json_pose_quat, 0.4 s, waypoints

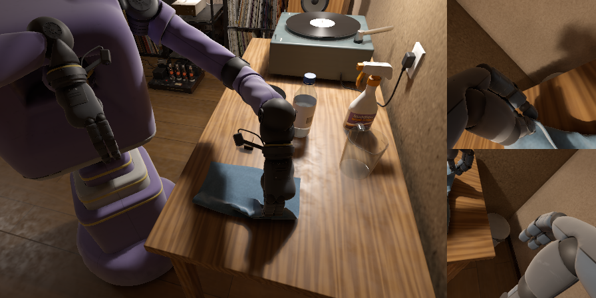R 410 59 220, 0 0 -100, 100 0 0, 83, tips 17 -11 104, 26 92 107, 7 92 107. L 642 312 76, 7 -8 -99, -90 42 -9, 0, tips 17 -30 106, 26 -41 107, 7 -41 107. Camera 883 89 566, -65 33 -69, 48 87 -4
{"right": {"position": [0.410, 0.059, 0.220], "rotation": [0.000, -0.707, -0.707, 0.002], "gripper": 0.083, "thumb": [0.017, -0.011, 0.104], "index": [0.026, 0.092, 0.107], "middle": [0.007, 0.092, 0.107]}, "left": {"position": [0.642, 0.312, 0.076], "rotation": [0.005, -0.537, 0.842, -0.053], "gripper": 0.000, "thumb": [0.017, -0.030, 0.106], "index": [0.026, -0.041, 0.107], "middle": [0.007, -0.041, 0.107]}}

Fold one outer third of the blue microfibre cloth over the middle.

{"right": {"position": [0.409, 0.059, 0.220], "rotation": [0.000, -0.707, -0.707, 0.001]}, "left": {"position": [0.645, 0.310, 0.071], "rotation": [0.006, -0.537, 0.842, -0.047], "thumb": [0.021, -0.062, 0.091], "index": [0.026, -0.021, 0.093], "middle": [0.007, -0.029, 0.100]}}
